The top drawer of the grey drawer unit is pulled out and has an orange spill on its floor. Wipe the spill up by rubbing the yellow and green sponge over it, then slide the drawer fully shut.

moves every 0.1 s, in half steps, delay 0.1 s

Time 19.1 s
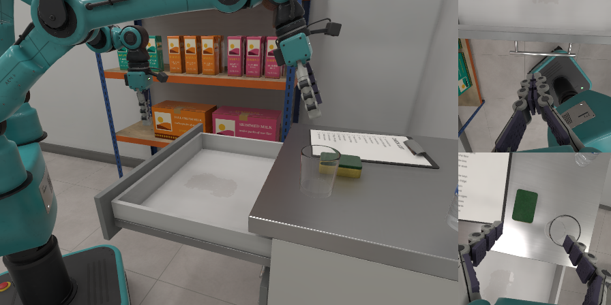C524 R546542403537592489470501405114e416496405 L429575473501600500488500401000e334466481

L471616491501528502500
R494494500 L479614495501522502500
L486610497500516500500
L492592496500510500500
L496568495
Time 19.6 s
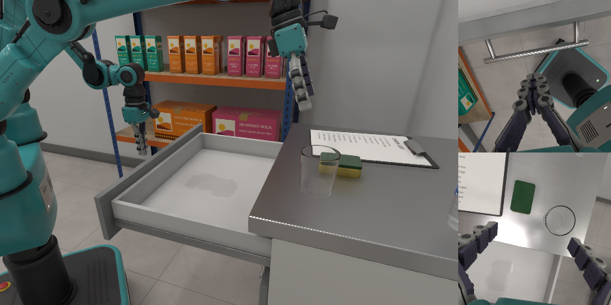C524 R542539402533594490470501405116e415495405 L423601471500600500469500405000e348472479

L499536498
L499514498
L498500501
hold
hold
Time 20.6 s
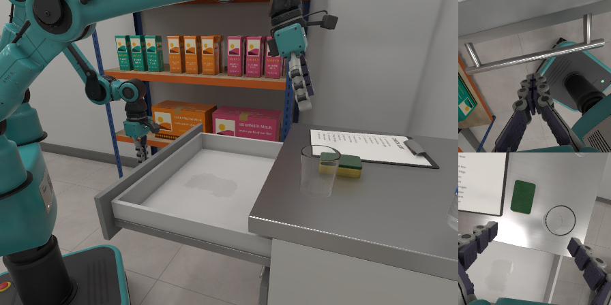C524 R542539402533594490470501405116e415494405 L423610471500600500467500406000e356476478

hold
L515498495
L529498487
L542498481
L547496477497500499500
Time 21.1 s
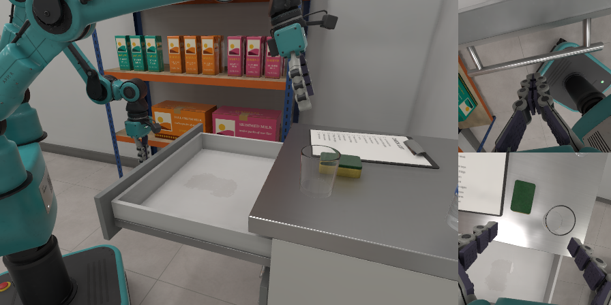C524 R542539402533594490470501405116e415495405 L425610470500600500467500406000e357477477

L559498475497500492500
L576498470495500487500
L595500464494500483500
L610500458493500479500
L618502455492500477500
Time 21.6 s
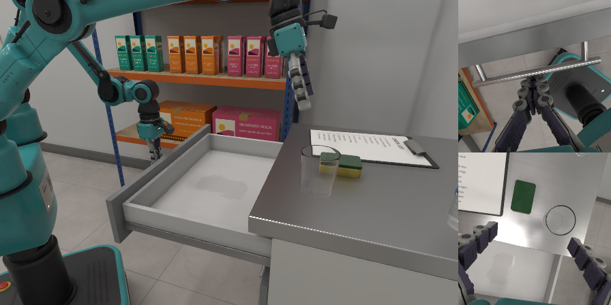C524 R542539402533594490470501405116e415495405 L439610464505600498467500406000e362481475

L620502457491500476500
L622502456491500476500
L622500456492500477500
L620498457492500477500
L619496457494500477500
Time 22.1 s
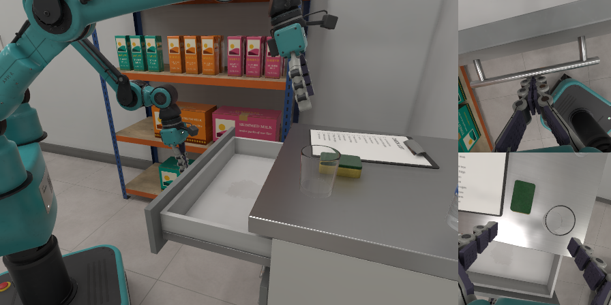C524 R542539402533594490470501405116e415494405 L465611454521598492467499406000e372489473

L617496460494500477500
L619498459494500477500
L621498459492500477500
L623500458491500476500
L624500460491500476500
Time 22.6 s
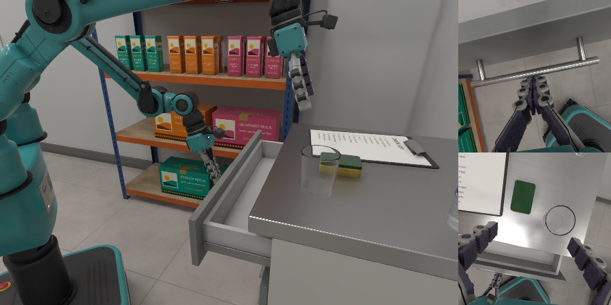C524 R542539402533594490470501405116e415494405 L491612445536592487467500406000e381501469

L622500462492500477500
L612498468493500479500
L596498472493500481500
L573496478495500485500
L551496482496500489500
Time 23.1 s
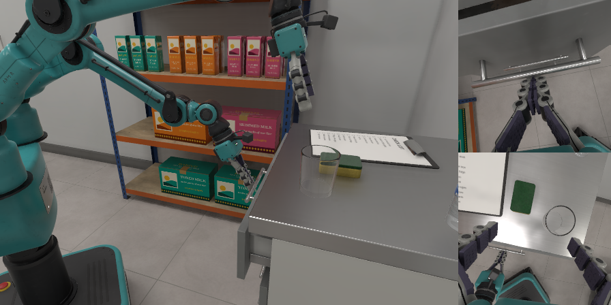C524 R542539402533594490470501405116e415494405 L517613436549585482466499406000e390518467

L526494491497500492500
L511494496
hold
hold
hold
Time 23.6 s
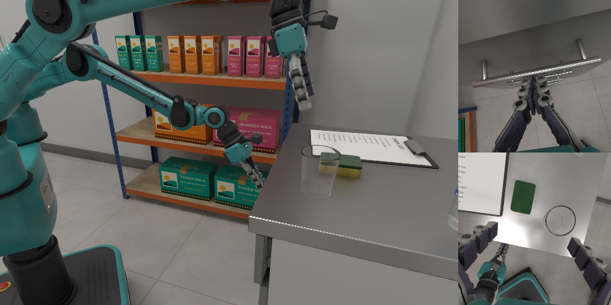C524 R542539402533594490470501405116e415494405 L524613434554582480466499406000e392524466

hold
hold
L502498499
L506498498
L509498497
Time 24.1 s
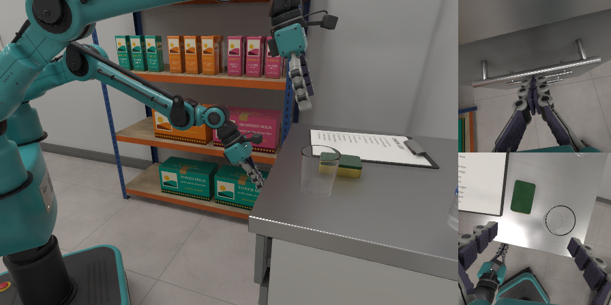C524 R542539402533594490470501405116e415494405 L524613434554582480466499406000e392525466

L511498494
L511496494
L509496497
L509496497
L509496497
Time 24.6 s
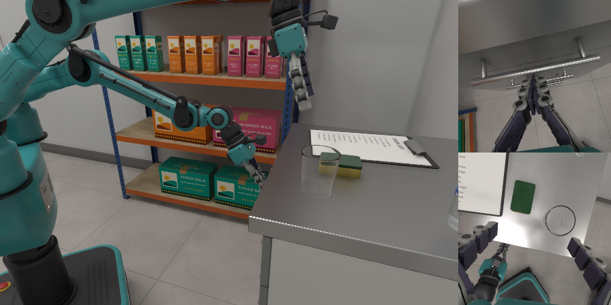C524 R542539402533594490470501405116e415494405 L527613433554582480466499406000e393529465

L511494494
L512494493
L498496501
hold
L496494501
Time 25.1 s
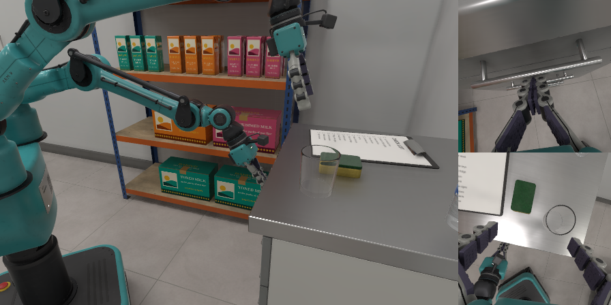C524 R542539402533594490470501405116e415494405 L528613432553582480466499406000e394531465

R496496501
R494494502 L497494499
hold
L494492500
L477484506
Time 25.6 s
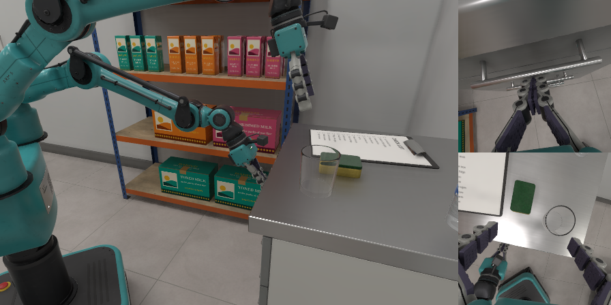C524 R542539402533594490470501405116e415494405 L528613432554582480466499406000e394530465

L452474515500500500540
L425464527500500500540
L407458536500500500540
L397456539500500500540
L401458538501500502540
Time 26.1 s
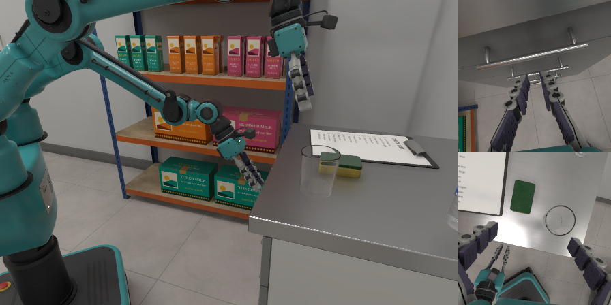C524 R542539402533594490470501405116e415494405 L517608436554582480466499406034e388514467

L417466530501500502540
L439474520501500502540
L465484510501500502531
hold
L494496502
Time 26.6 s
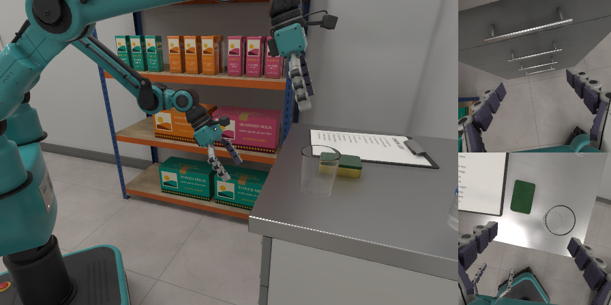C524 R542539402533594490470501405116e415494405 L501602442554582480466499406111e379498470

hold
hold
hold
hold
hold
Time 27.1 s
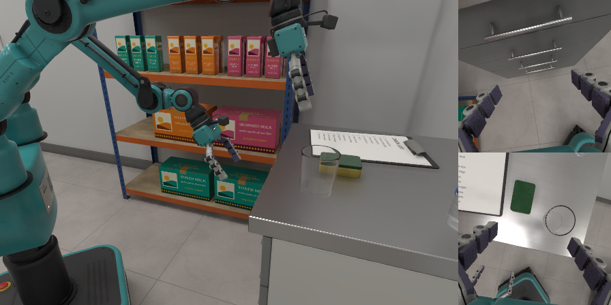C524 R542539402533594490470501405116e415494405 L500602442554582480466499406116e379497470

hold
hold
hold
hold
hold
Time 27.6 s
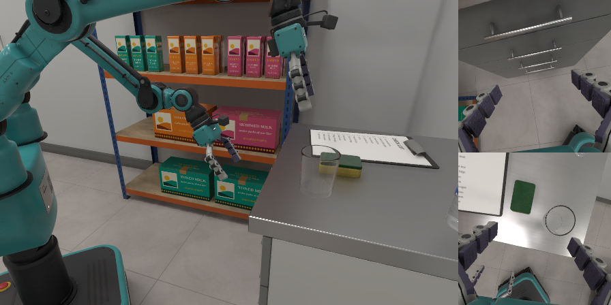C524 R542539402533594490470501405116e415494405 L500602442554582480466499406116e379497470

hold
hold
hold
hold
hold
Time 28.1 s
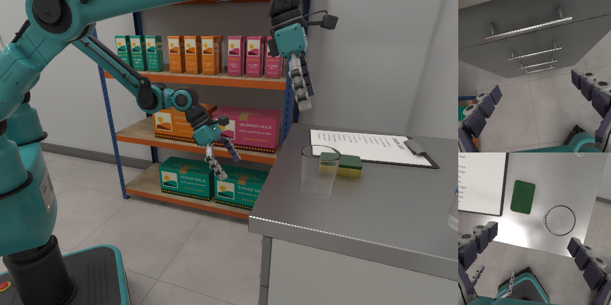C524 R542539402533594490470501405116e415494405 L500602442554582480466499406116e379497470

done
